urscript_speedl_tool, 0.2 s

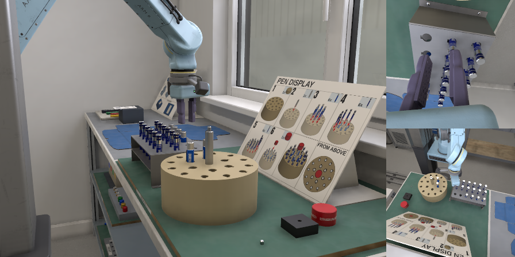R -26 163 922, 0 100 0, -73 0 -68, 24. Camera 350, 0 20 98, 100 0 0

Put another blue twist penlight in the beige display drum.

speedl(in_tool([-0.138, -0.103, 0.001, 0.00, 0.00, 0.54]), a=5)
rq_move(170)
